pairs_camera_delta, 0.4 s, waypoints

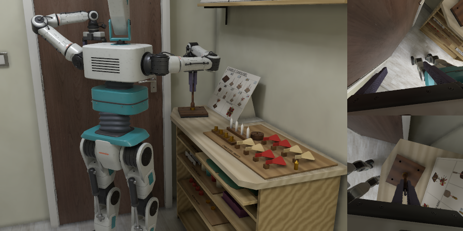R 119 -161 2210, 1 96 29, 93 -12 36, 12. L -470 -336 2151, 1 96 29, 89 12 -44, 128. Base. Camera 1492, -1 -96 -29

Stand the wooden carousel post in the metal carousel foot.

R: position x=+0 y=+0 z=+0 rotation rx=+0.9 ry=+46.2 rz=+13.8 grip=-11 | L: position x=+0 y=+0 z=+0
